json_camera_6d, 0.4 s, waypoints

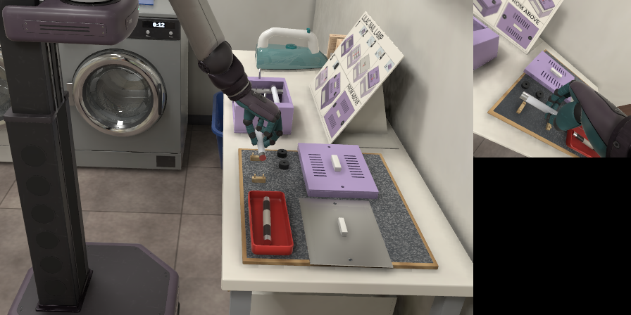R 56 -41 1249, -5 86 51, 100 3 4, 10, tips 14 34 124, 23 59 125, 6 59 125, -10 43 56, -22 42 51. Base. Camera 685, 5 -86 -50
{"arm": {"position": [0.056, -0.041, 1.249], "rotation": [-0.019, -0.508, 0.861, 0.999, 0.034, 0.042], "gripper": 0.010, "thumb": [0.014, 0.034, 0.124], "index": [0.023, 0.059, 0.125], "middle": [0.006, 0.059, 0.125], "ring": [-0.010, 0.043, 0.056], "little": [-0.022, 0.042, 0.051]}, "base": [0.000, 0.000, 0.000]}

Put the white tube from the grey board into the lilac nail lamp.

{"arm": {"position": [0.066, -0.162, 1.340], "rotation": [-0.012, -0.505, 0.863, 1.000, -0.008, 0.010], "gripper": 0.000, "thumb": [0.018, 0.063, 0.112], "index": [0.021, 0.044, 0.120], "middle": [0.005, 0.046, 0.118], "ring": [-0.010, 0.043, 0.055], "little": [-0.022, 0.042, 0.051]}, "base": [0.000, 0.000, 0.000]}
